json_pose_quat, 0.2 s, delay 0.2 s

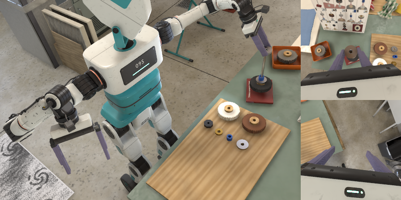R 367 -443 340, 31 -14 -94, -42 -91 0, 128. L 472 476 282, 47 17 -87, 34 -94 0, 50. Camera 982 -548 1166, -57 39 -72, 68 72 -15
{"right": {"position": [0.367, -0.443, 0.340], "rotation": [0.037, 0.962, -0.212, 0.170], "gripper": 0.128}, "left": {"position": [0.472, 0.476, 0.282], "rotation": [0.045, -0.951, -0.168, -0.254], "gripper": 0.050}}

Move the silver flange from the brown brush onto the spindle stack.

{"left": {"position": [0.473, 0.476, 0.274], "rotation": [0.045, -0.951, -0.167, -0.255], "gripper": 0.044}}
